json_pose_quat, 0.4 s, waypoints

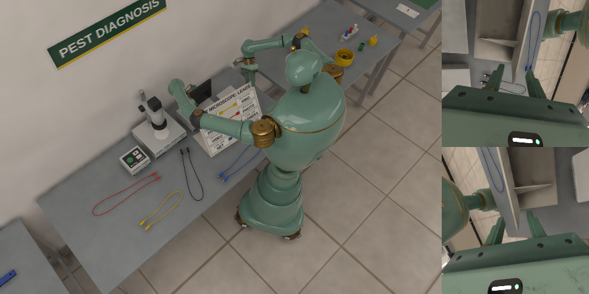R 444 -133 255, -46 31 -83, 86 -9 -51, 46. L 484 244 256, -51 -20 -83, -86 9 50, 46. Base. Camera -466 962 1854, 38 -36 -85, -68 -73 0
{"right": {"position": [0.444, -0.133, 0.255], "rotation": [0.277, -0.734, -0.615, 0.080], "gripper": 0.046}, "left": {"position": [0.484, 0.244, 0.256], "rotation": [0.266, 0.666, -0.689, -0.108], "gripper": 0.046}, "base": [0.000, 0.000, 0.000]}

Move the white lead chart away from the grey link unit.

{"right": {"position": [0.440, -0.130, 0.248], "rotation": [0.277, -0.734, -0.615, 0.079]}, "left": {"position": [0.479, 0.242, 0.249]}}
